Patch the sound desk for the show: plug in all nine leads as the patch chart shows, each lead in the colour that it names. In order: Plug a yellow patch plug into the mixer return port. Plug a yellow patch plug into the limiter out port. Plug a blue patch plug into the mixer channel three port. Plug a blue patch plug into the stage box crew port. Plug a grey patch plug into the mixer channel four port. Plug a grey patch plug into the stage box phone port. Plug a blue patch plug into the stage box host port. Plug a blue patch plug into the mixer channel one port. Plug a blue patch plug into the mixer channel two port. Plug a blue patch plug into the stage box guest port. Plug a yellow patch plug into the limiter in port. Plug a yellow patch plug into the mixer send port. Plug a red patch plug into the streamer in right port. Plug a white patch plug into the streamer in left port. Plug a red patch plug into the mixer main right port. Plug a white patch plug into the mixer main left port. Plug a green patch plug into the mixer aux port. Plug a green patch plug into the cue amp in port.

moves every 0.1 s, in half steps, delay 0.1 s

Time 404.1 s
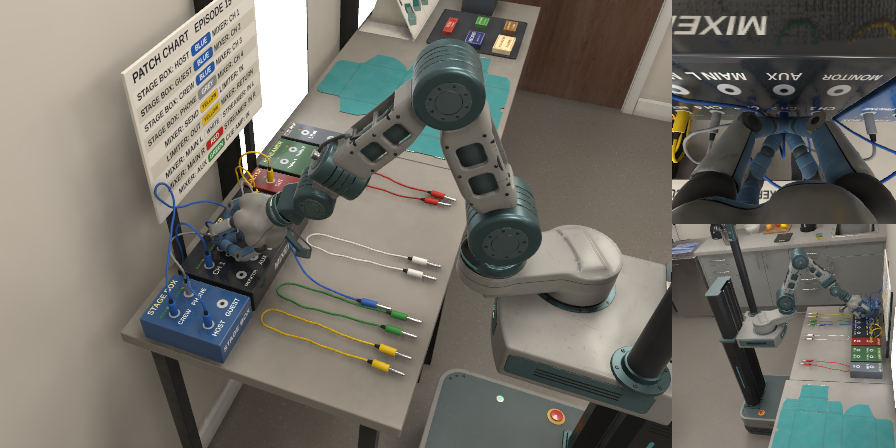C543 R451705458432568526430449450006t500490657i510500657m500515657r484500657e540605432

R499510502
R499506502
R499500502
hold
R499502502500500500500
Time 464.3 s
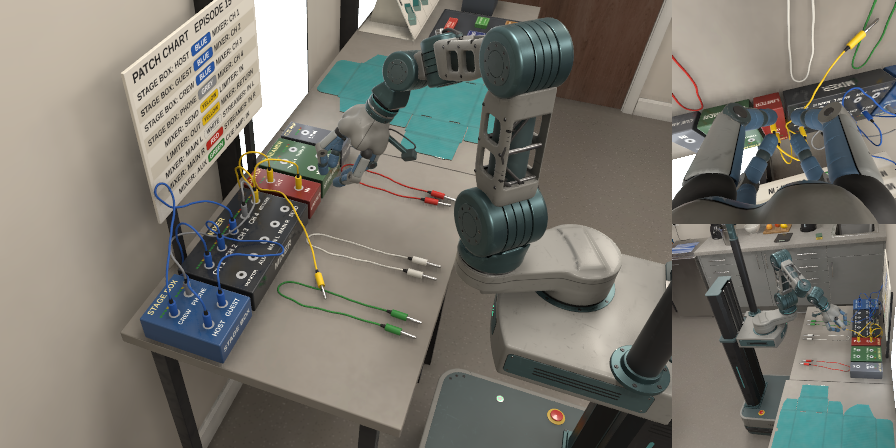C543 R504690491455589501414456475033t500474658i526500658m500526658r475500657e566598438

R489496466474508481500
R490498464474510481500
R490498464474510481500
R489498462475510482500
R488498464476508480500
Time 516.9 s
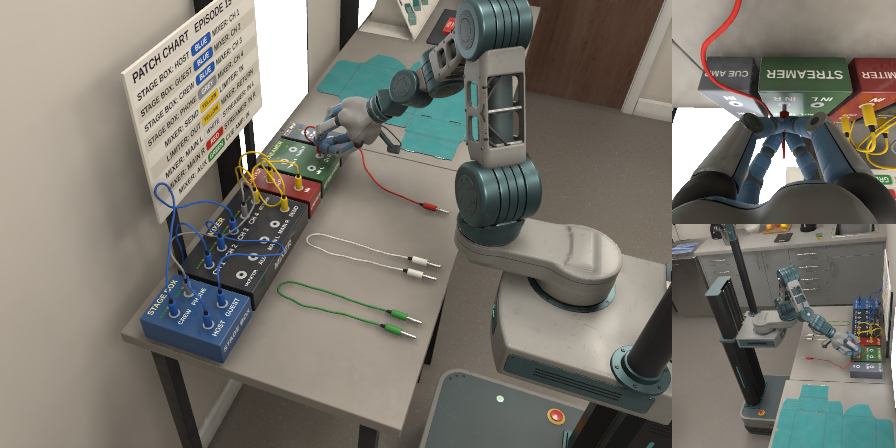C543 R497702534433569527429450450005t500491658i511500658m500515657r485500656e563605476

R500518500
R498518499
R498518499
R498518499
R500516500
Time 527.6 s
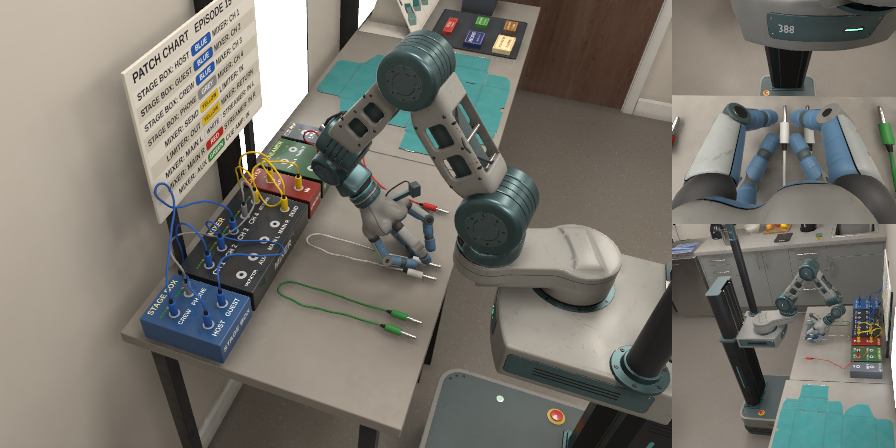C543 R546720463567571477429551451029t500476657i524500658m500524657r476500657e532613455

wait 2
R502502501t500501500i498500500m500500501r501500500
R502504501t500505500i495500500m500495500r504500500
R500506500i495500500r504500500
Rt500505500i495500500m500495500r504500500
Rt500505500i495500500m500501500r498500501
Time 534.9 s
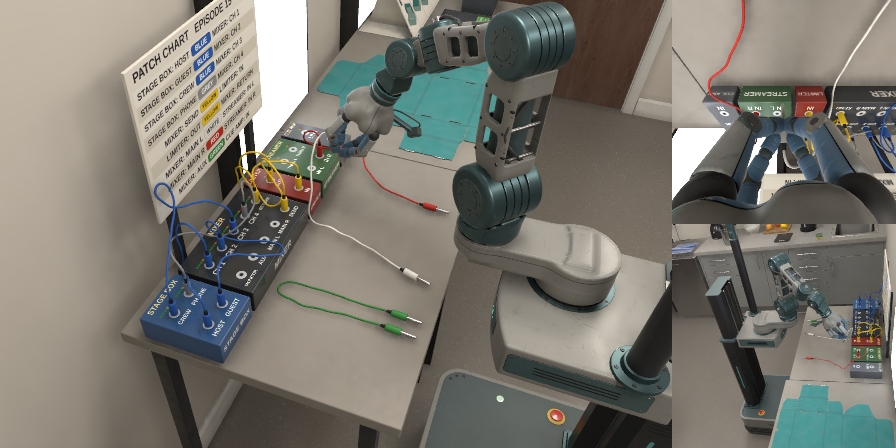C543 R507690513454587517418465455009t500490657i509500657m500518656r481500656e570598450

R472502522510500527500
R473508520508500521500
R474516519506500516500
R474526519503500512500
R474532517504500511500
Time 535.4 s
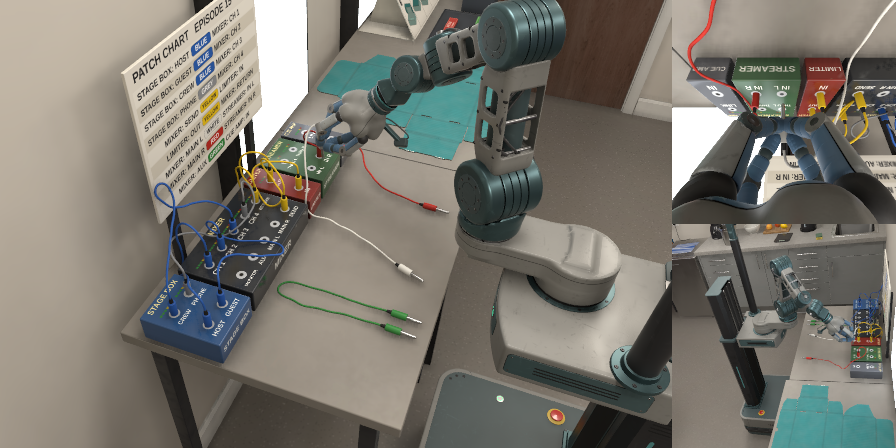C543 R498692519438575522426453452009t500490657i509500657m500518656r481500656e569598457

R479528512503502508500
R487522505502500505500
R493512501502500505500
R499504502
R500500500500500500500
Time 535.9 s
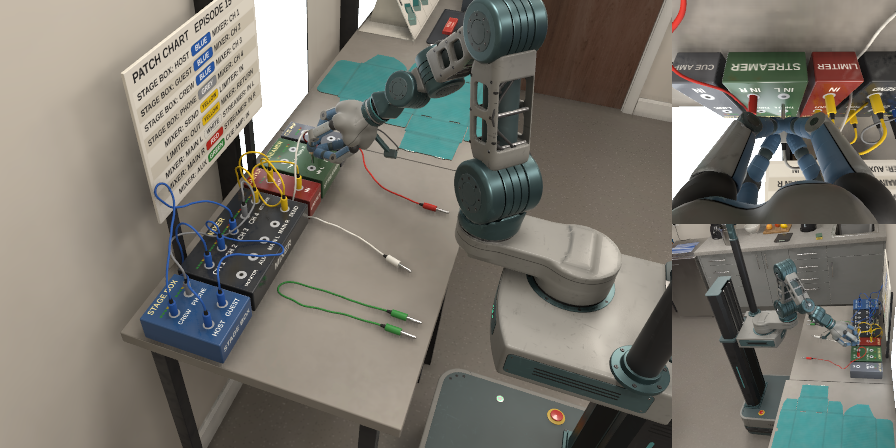C543 R494697522433570524429449451008t500490657i509500657m500518656r481500656e565600466

hold
hold
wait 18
R500502500
R497506501
R497510501497500501500
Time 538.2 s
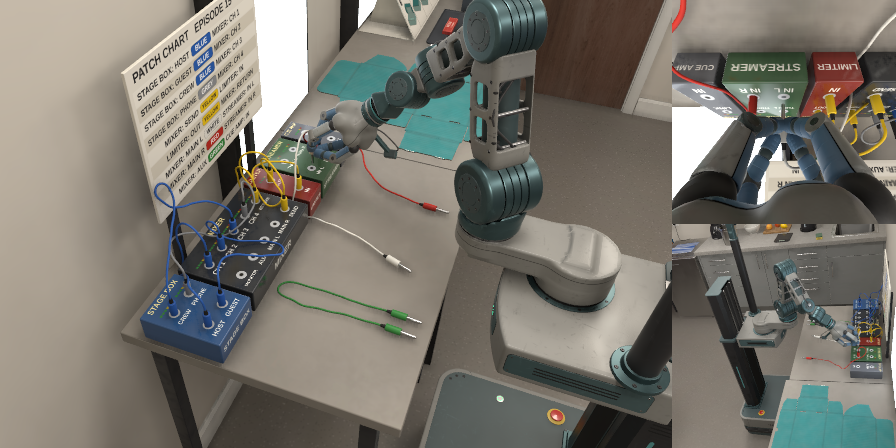C543 R494697522433571524429449451008t500490657i509500657m500518656r481500656e565600467

R497512501
R497510501497500501500
R497506501
hold
R500500500
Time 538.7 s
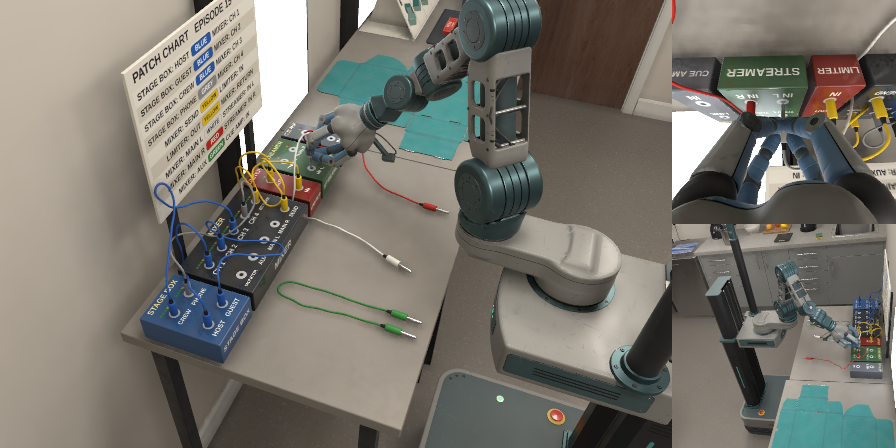C543 R493700522433571522429448452008t500490657i509500657m500518656r481500656e564601470

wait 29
R500502500
R500504500
R501504498
R501506498
R500508500
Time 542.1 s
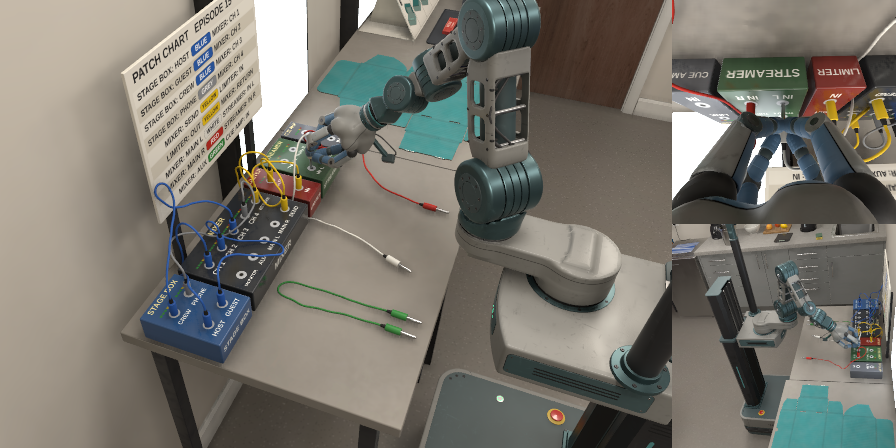C543 R493701522433571522429448452008t500490657i509500657m500518656r481500656e564601470

R500508500
R500510500
R500510500
R500510500
R500510500
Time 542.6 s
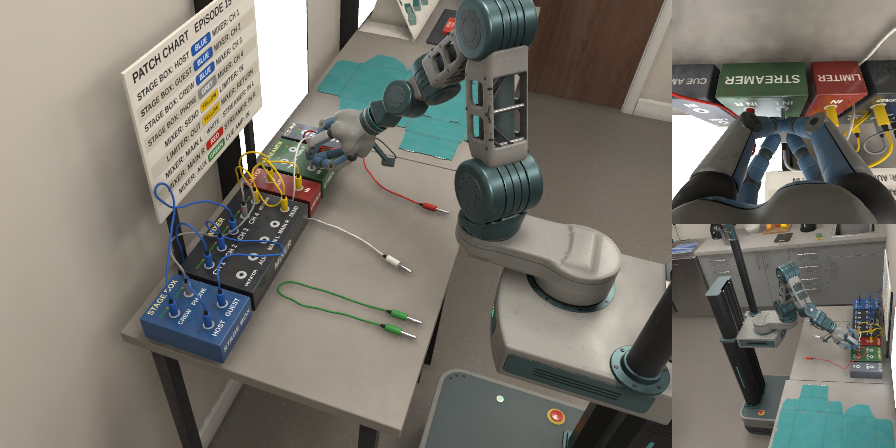C543 R493703522433570523429448452008t500490657i509500657m500518656r481500656e563602472

R500510500
R500500500500500500500
hold
hold
hold
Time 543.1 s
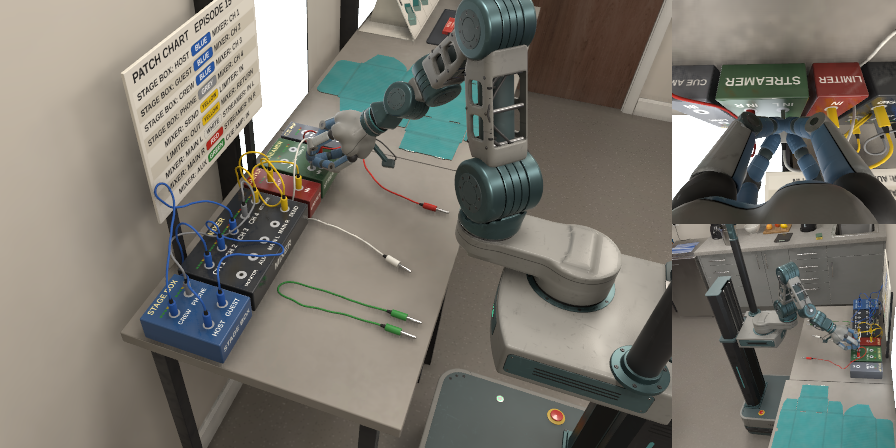C543 R493703522432570523430448452008t500490657i509500657m500517656r481500656e563602473

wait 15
Rt500502498i494500496m500494498r506500498
Rt500494500i505500499m500501500r501500500
Rt500489500i512500500m500504501r498500501
Rt500490501m500504501r498500501
Rm500503501
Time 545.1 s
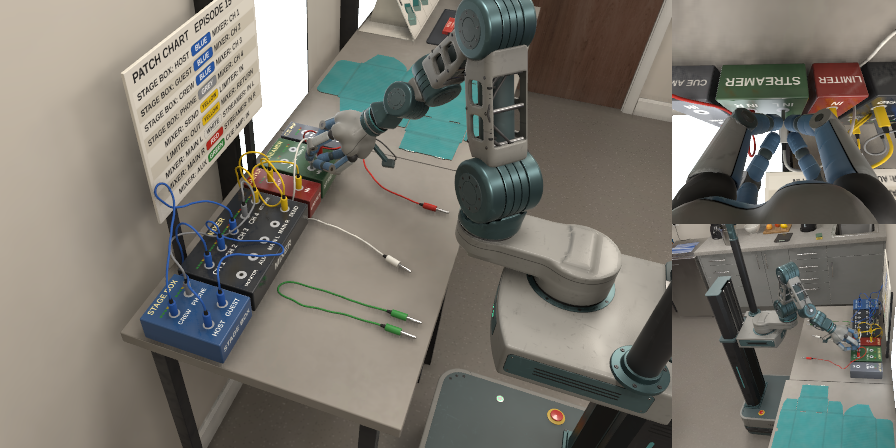C543 R494703522433570523429448452019t500482657i516500657m500520657r479500657e563602473

R497498501m500503501
R497488501r499500501
R497482501
R497482501
R496488503m500499500
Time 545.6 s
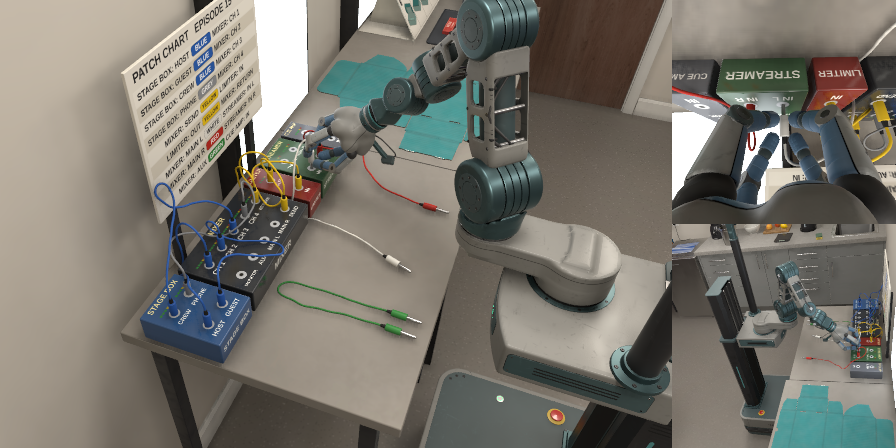C543 R493701522432570523430448452025t500479658i521500657m500523658r478500658e564601471

R496494503
Rr501500499
hold
Rt500505500i495500500m500495500r506500500
Rr505500500
Rt500506500i495500500m500495500r505500500
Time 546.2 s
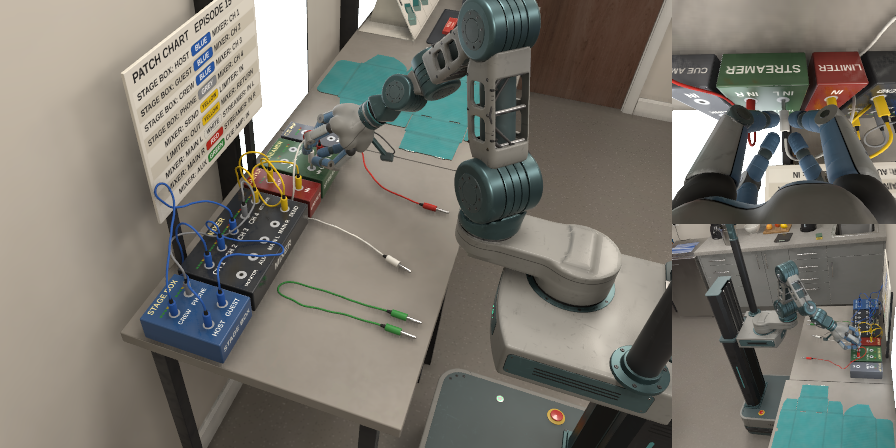C543 R492700522433570523430448452023t500480658i521500657m500521658r479500657e564601470

Rt500506500i495500500m500495500r506500500
Rt500506500i495500500m500495500r505500500
Rt500506500i495500500m500499500r500500499
Rt500500499i495500500m500500499r499500499
Rt500504498i496500498m500494497r506500498
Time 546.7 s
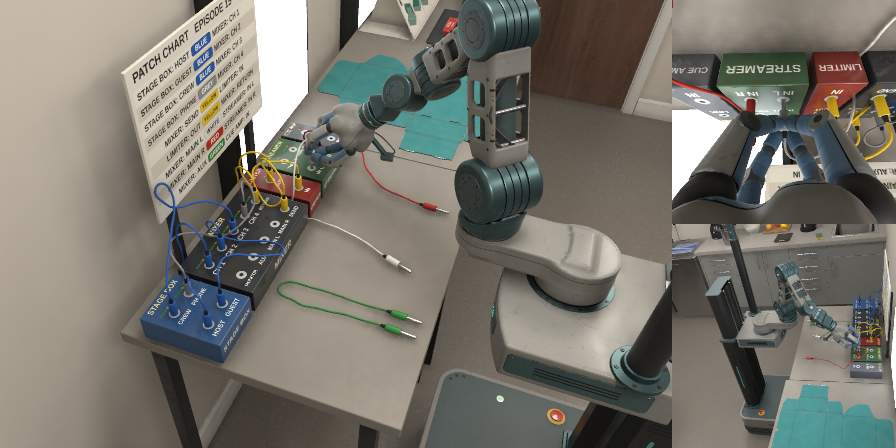C543 R493699522432570523430448452011t500488659i513500658m500517659r484500658e564601470

Rt500507496i492500495m500488495r512500496
Rt500508497i492500495m500488495
Ri491500495m500487494r513500494
Rt500507496i491500495m500486493r513500493
hold
R498504499
R498510499
R501514498
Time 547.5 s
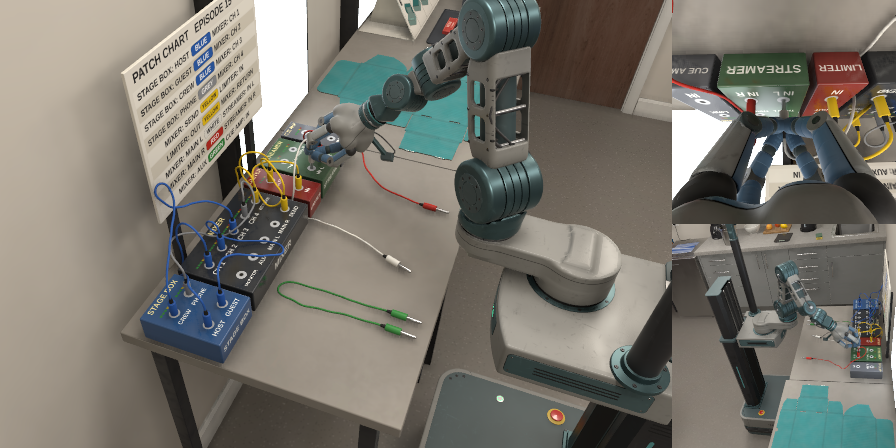C543 R493700522432570523429448452006t500490657i510500656m500515658r486500658e564601470

R501514498498502499500t500508496i490500494m500484492r516500492
R498510499t500509495i488500493m500483491r517500491
R498510499m500482490
R498514499t500508496i491500495m500485492r515500492
R500514500t500504498i496500498m500490495r510500495
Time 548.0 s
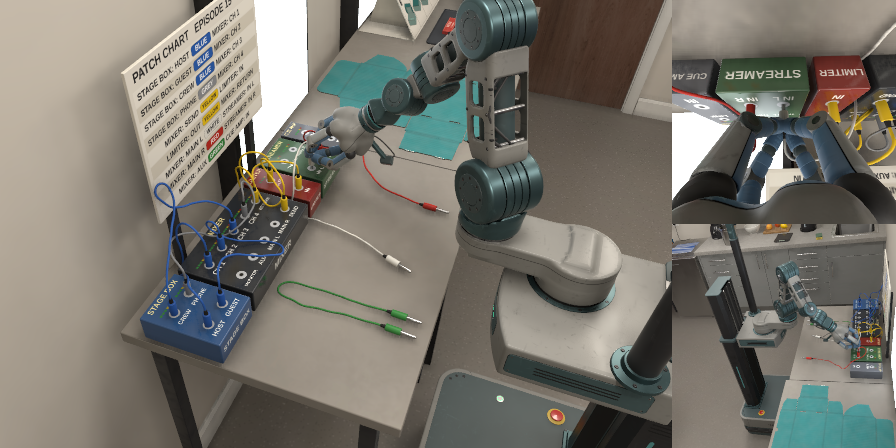C543 R493702522433570523429448453006t500491656i509500655m500515658r486500658e563602471

R501516498
R499516497
R498516499
R498514499
R498514499
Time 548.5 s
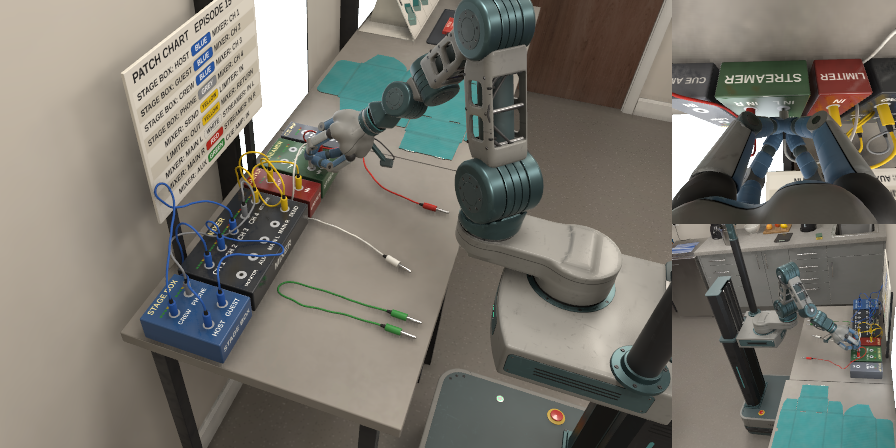C543 R493703522432570523429448453006t500491657i509500656m500516658r485500658e562602473

R498514499
R499514497
R499514497
R498514499
R498516499
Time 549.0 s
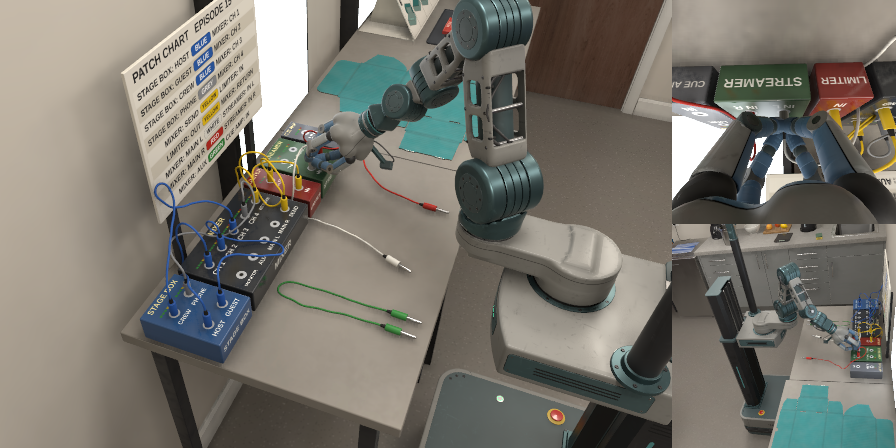C543 R493705522432570524429448452006t500491656i509500655m500516658r485500658e562603474

R498518499
R498520499
hold
R501520498
hold
hold
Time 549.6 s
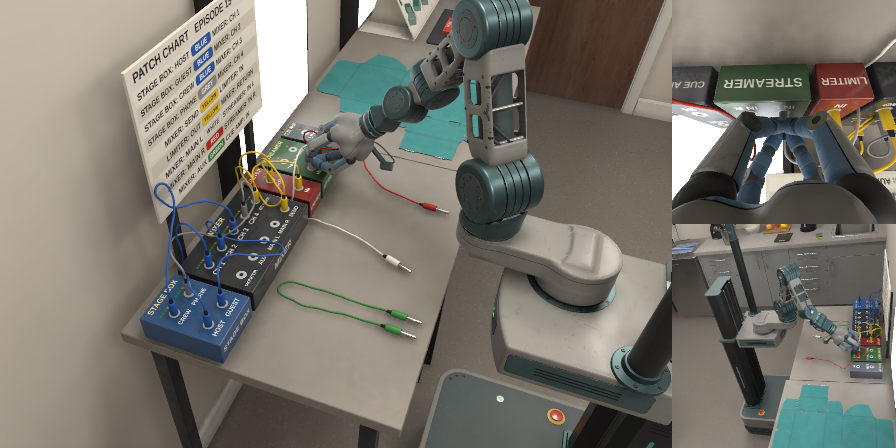C543 R493705522432569524430447452006t500491656i509500655m500516658r485500658e562603475

R498514499
R498508499
R498502499
R500498500
R500498500
hold
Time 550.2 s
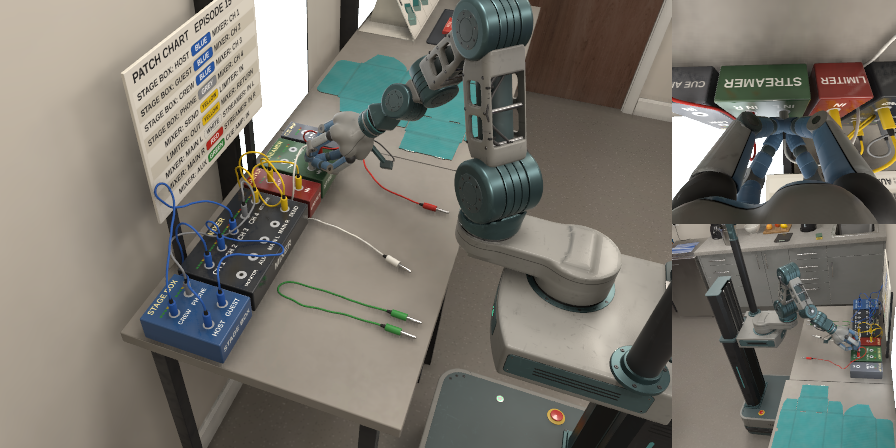C543 R493704522433570523429448453006t500491656i509500656m500516658r485500658e562603473

hold
R500498500t500505498i494500497m500488495r512500495
Rt500506497i493500496m500487494r513500494
R500496500
Rm500487493r513500493
R498494499
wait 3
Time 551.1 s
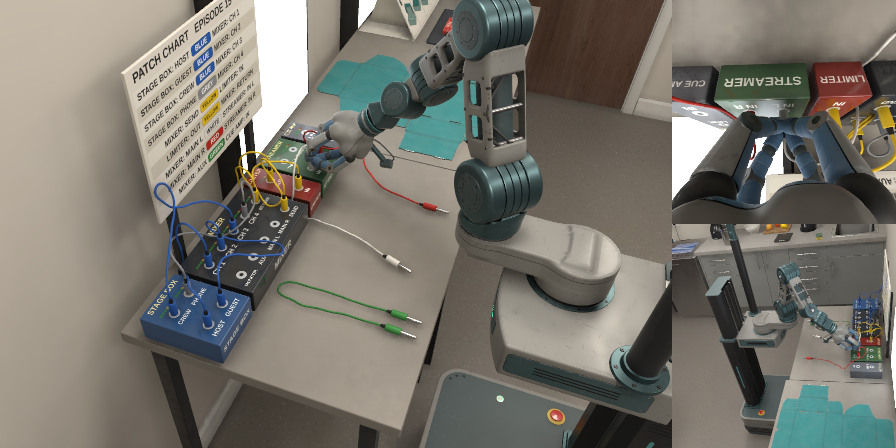C543 R493704522433571523429448453005t500491657i509500655m500515658r486500658e562602473

Rt500504497i495500497m500489494r511500494
Rt500496500i503500500m500497497r502500497
Rt500487501i513500502m500507499r493500499
Rt500485501i516500502m500510499r489500499
R503500499t500488501m500511500r489500500
Rt500495501m500506501r494500501
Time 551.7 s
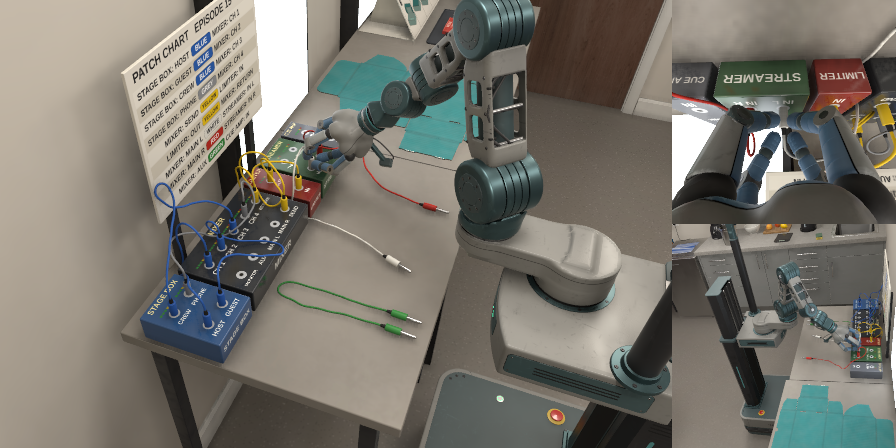C543 R492703522433570523429448453025t500478657i521500657m500522657r479500657e562602473

Rt500499500m500502500
hold
R503500499
R505498498
R515490496
R529478489500498496500
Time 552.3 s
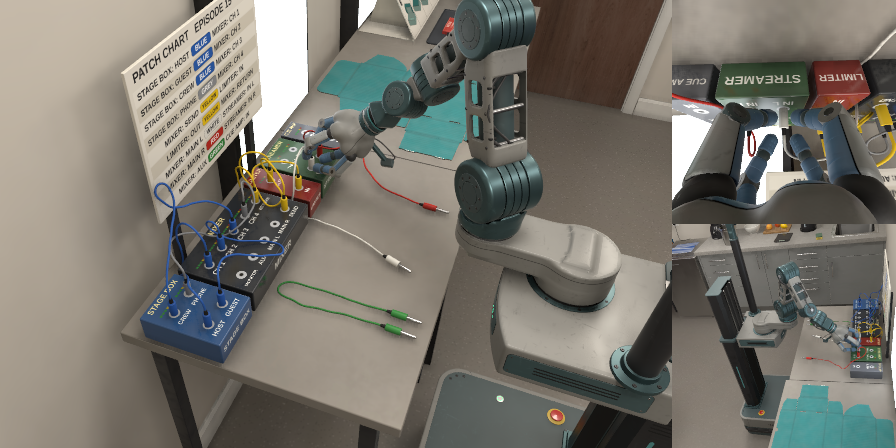C543 R493703522433570523429448453031t500475657i525500657m500525657r474500658e563602472

R545464484500498491500
R561454478501500489500e533482420
R565458475499500488500e522488415
R559472477497500483500
R550488484493500477500
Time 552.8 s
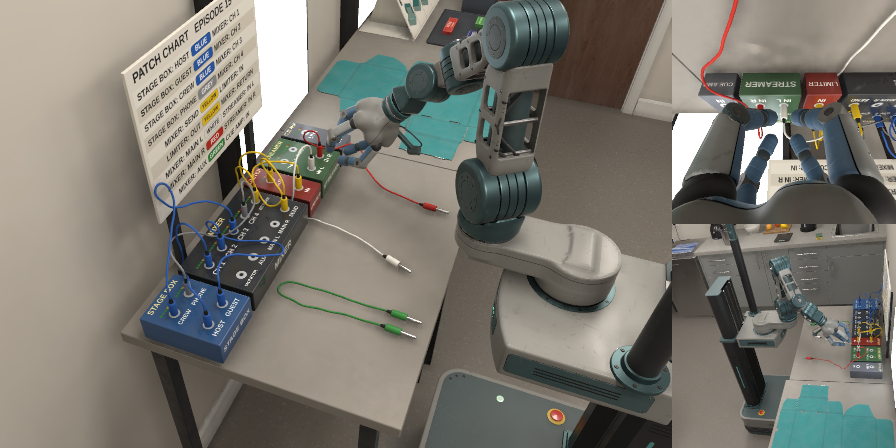C543 R508693516439576523425454453031t500475657i525500657m500525657r475500658e570598456

R542496486489500473500
R536498488486500469500
R536498490487500467500
R534498494487502467500
R531500495488502468500
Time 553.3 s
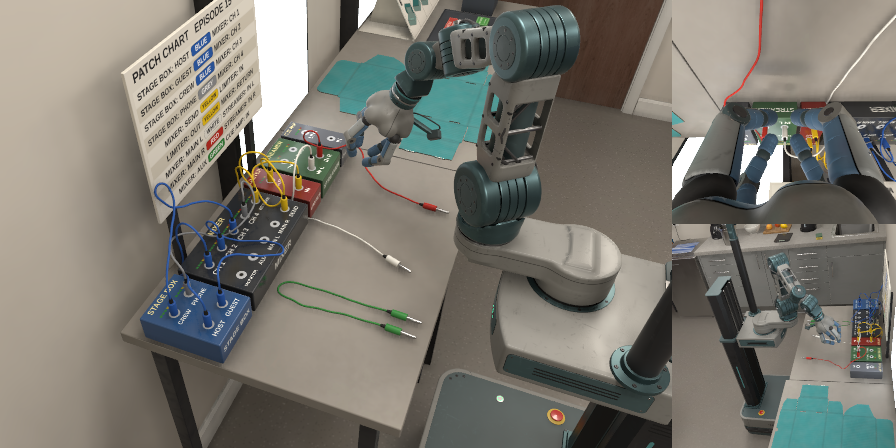C543 R519692513461591514415470457031t500475657i525500657m500525657r475500658e571598448

R529500496488502468500
R529500496487502467500
R529500496487502467500e477504516
R529500496488500468500
R529500494488500468500
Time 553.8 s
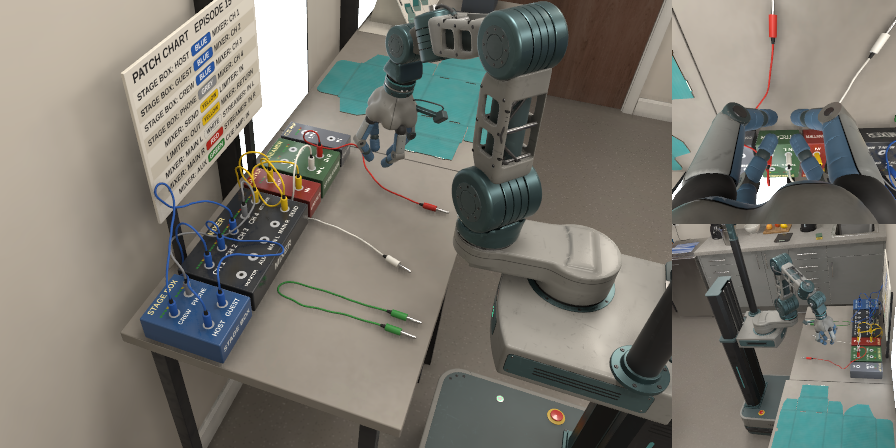C543 R528693511489599504409491460031t500475657i525500657m500525657r475500658e568598451

R531502495488502468500
R531504495488502468500
R532504493487502467500
R533508491487502467500
R535516492487502467500
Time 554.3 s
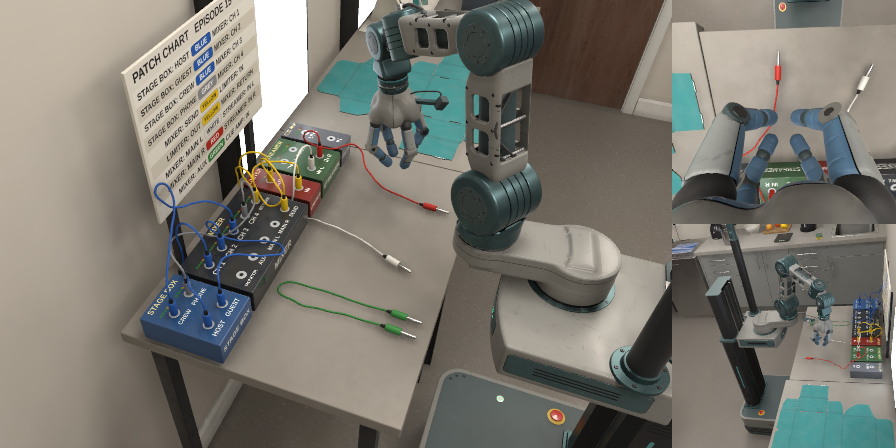C543 R538693509517598492409513461031t500475657i525500657m500525657r475500658e562600458

R535524492487502467500
R535530492487502467500
R537536493486502469500
R534540494488500470500
R534542494488500468500
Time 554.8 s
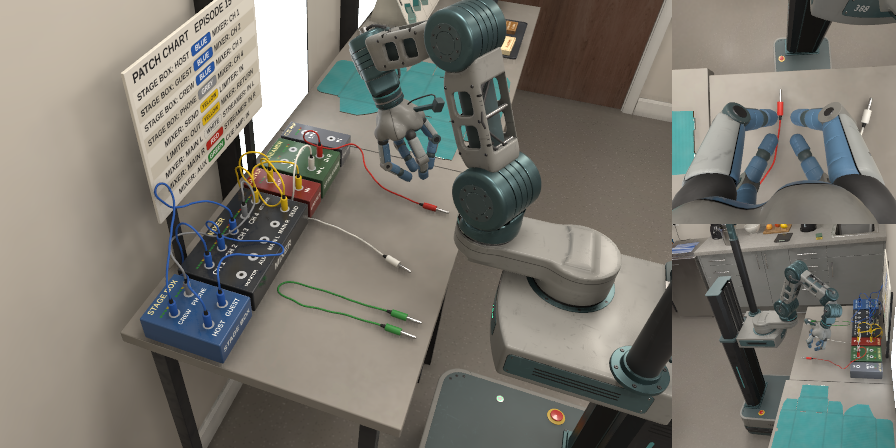C543 R548700507544587480415533460031t500475657i525500657m500525657r475500658e552605470

R536544495488502468500
R531542495489502473500
R525532494491500481500
R515518496495500487500
R505506498
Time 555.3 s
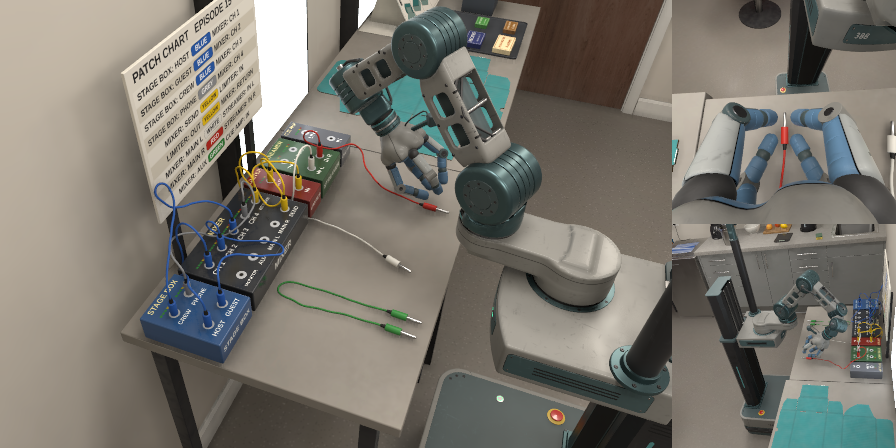C543 R557710505564572471425550456031t500475657i525500657m500525657r475500658e540616483

hold
hold
hold
R500504500
R500508500
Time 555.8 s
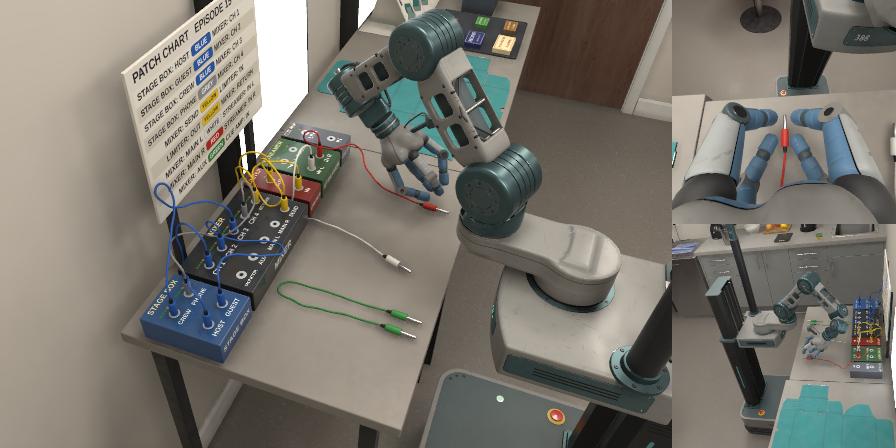C543 R557710505564571471425550456031t500475657i525500657m500525657r475500658e539616483

R500510500
R500510500
R500510500
R500512500500498500500
R498512499
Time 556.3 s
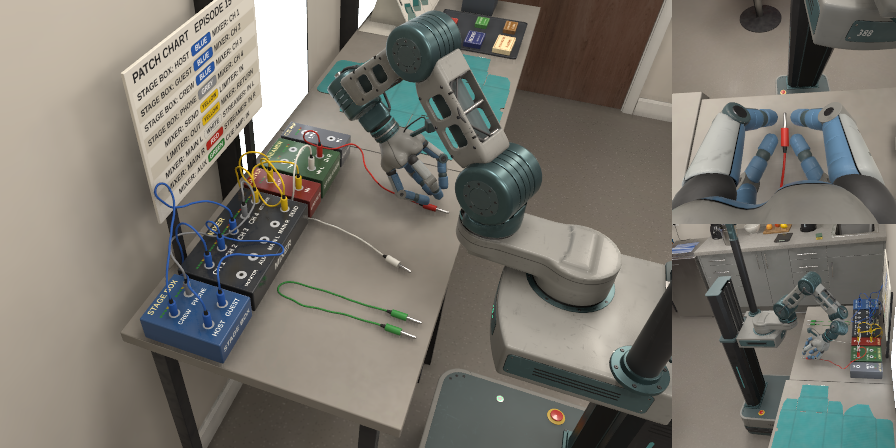C543 R557713505564571472425550456031t500475657i525500657m500525657r475500658e538617484

R498510499
R500510500
R501510498
R501510498500498500500
R500508500
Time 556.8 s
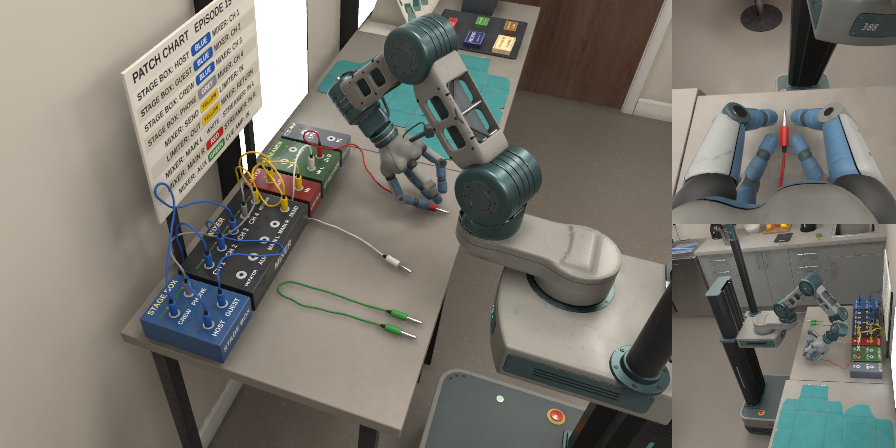C543 R557716505565571472426550456031t500475657i525500657m500525657r475500658e538619484

R500508500
R500508500
R500508500
R500508500
R500506500
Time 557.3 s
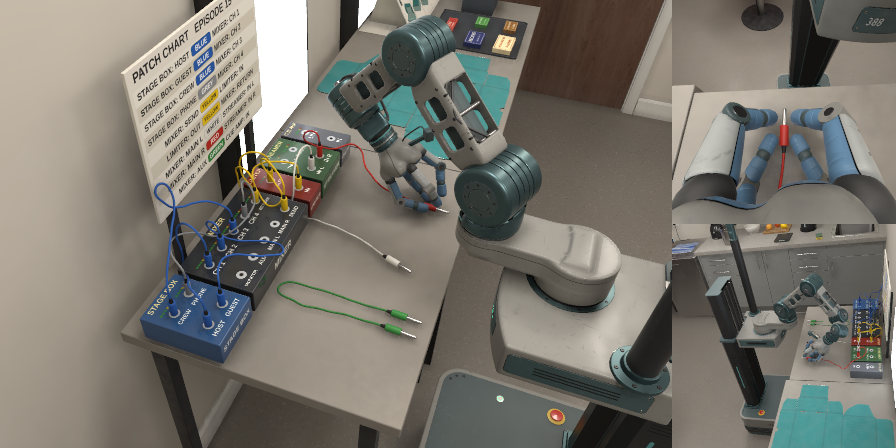C543 R557718505565571472426550455031t500475657i525500657m500525657r475500658e537620485

R500506500
R500506500
R500506500
R500500500
Rm500501501
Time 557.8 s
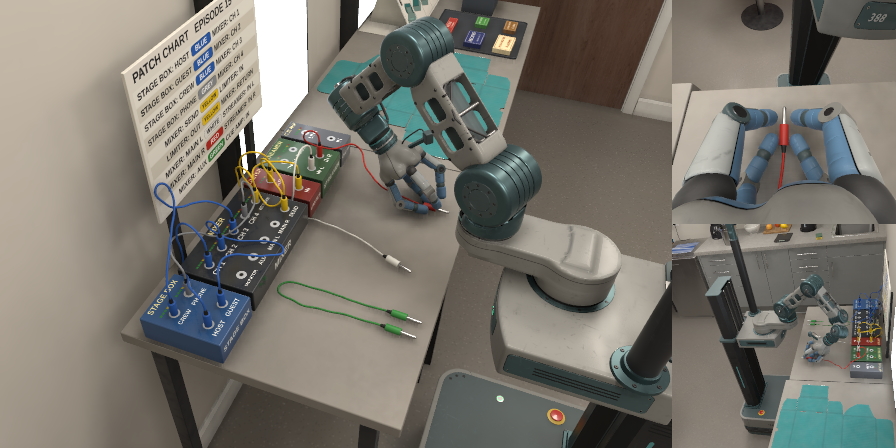C543 R557720505565571472426550455031t500475657i525500657m500525657r476500657e536620485

hold
Rm500500501r499500500
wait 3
R500502500t500505500i496500500m500495500r505500500
R500504500
R500504500t500505500i496500500m500495500r505500500
Rt500505500i495500500m500499500r500500501
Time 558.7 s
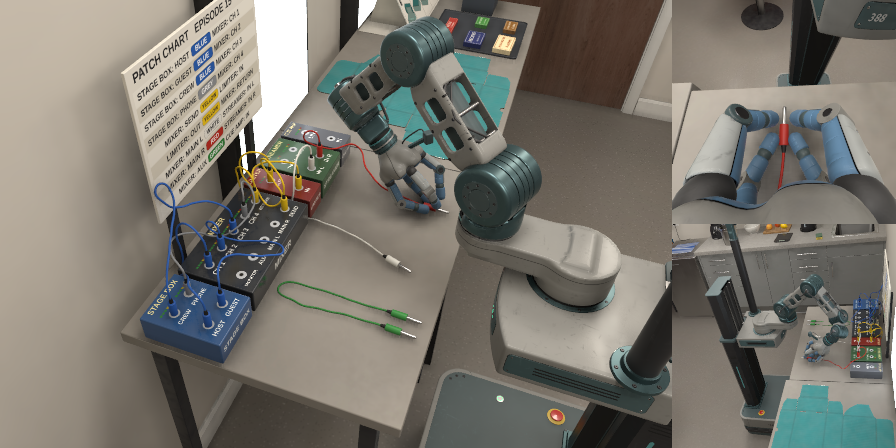C543 R557720505565571472426550455024t500479657i523500657m500521658r478500657e536620485

R502502501t500505500r499500500
Rt500505500i495500500m500501500
Rt500505500i495500500
Rt500505500i495500500
Rt500505500i495500500
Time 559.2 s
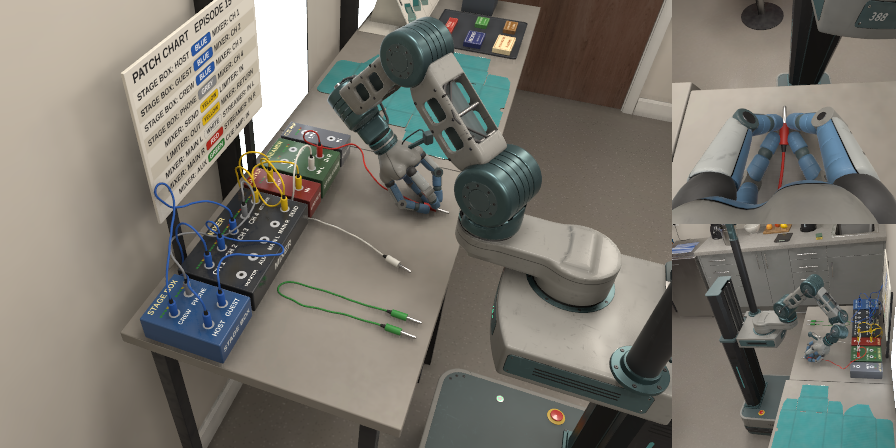C543 R557720505565571472426550455016t500486657i517500657m500520657r479500657e536621485

Rt500505500i495500500
Rt500505500i495500500
Ri494500499
Ri493500499
Rt500504498i495500497m500497499r503500499
Rt500507496i490500494m500492497r507500497
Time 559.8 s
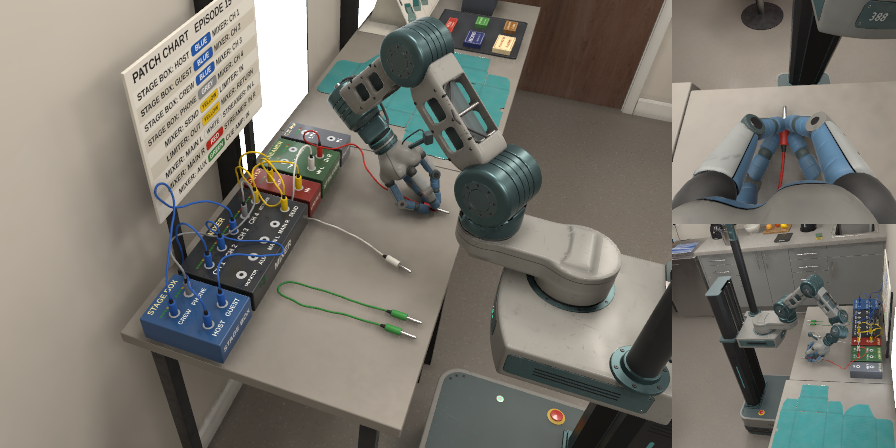C543 R557720505565571472426550455011t500491659i512500659m500520657r479500657e536621485

Rt500510494i486500491m500488494r512500495
hold
Rt500509495m500489495r511500495
hold
hold
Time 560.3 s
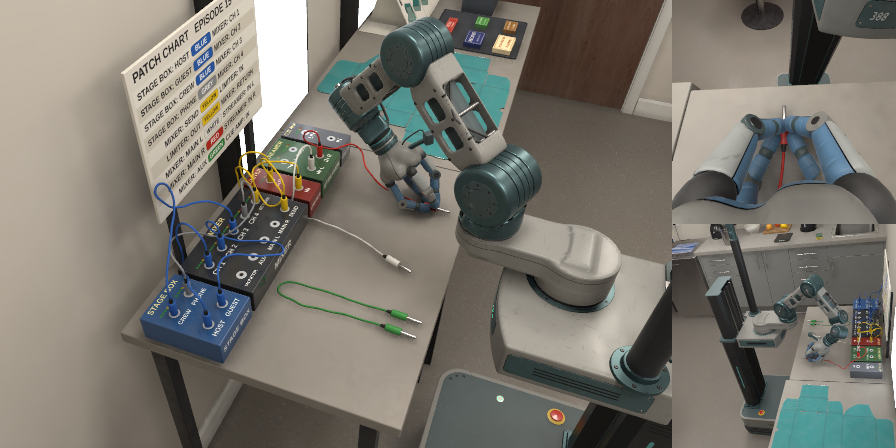C543 R557720505565571472426550455006t500493658i511500658m500518656r481500657e536621485

hold
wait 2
R498494499
R498488499
R500482500
R499476502
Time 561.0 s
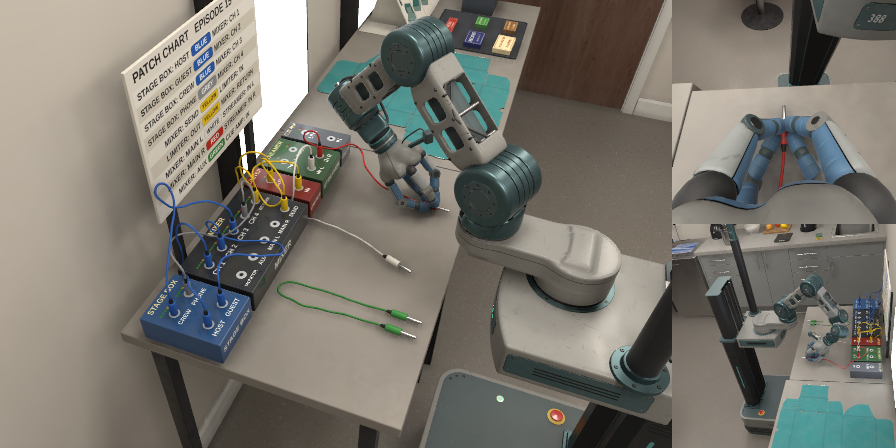C543 R557719505565571472426550455006t500493658i511500658m500518657r481500657e537620485

R497472501502500505500
R496468500505502509500
R492460498508502515500
R486454498511502523500
R479450497512504526500
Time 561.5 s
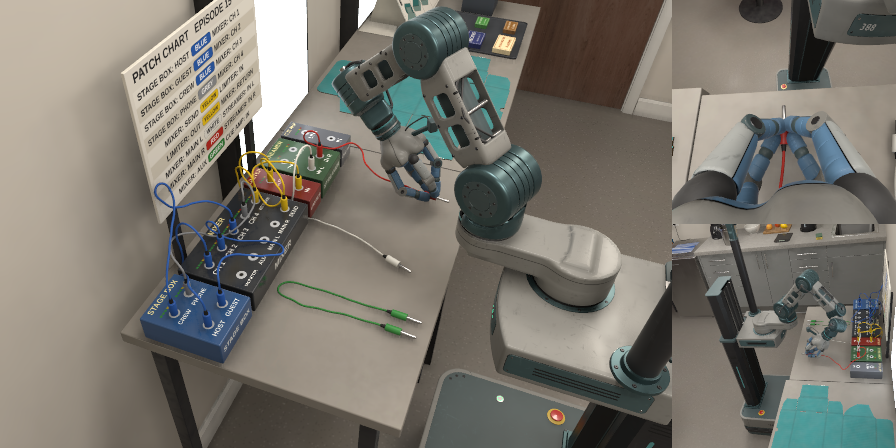C543 R555711505559576475422546458006t500493658i511500658m500518657r481500657e542613480

R475448497512504526500
R469446496512504526500
R466444493512504526500
R464444492512504526500
R461446493510504525500
